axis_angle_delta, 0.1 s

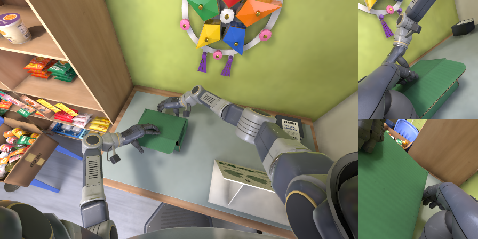R 594 5 891, -2 20 -98, 38 91 18, 83, tips 15 -2 124, 21 96 126, 4 96 125, -12 96 122, -28 97 106. L 423 97 942, 1 -49 -87, -60 70 -40, 96, tips 15 12 123, 21 -103 125, 4 -107 125, -13 -107 122, -28 -103 103. Base. Head -6 57. Camera 103 -6 1608, 54 -5 -84, -10 -99 0

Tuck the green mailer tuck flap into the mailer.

right position: 0.0 0.0 0.0; gripper: 8.3; thumb: 0.0 0.0 0.0; index: 0.0 -0.1 0.0; middle: 0.0 0.0 0.0; ring: 0.0 0.0 0.0; little: 0.0 0.0 0.0
left position: 0.7 -0.6 0.2; rotation: -0.48 -0.47 -0.74 4.7; thumb: 0.0 0.0 0.0; index: 0.0 -0.4 -0.2; middle: 0.0 0.1 0.0; ring: 0.1 0.0 -0.1; little: 0.0 -0.1 -0.1
base: 0.0 0.0 0.0
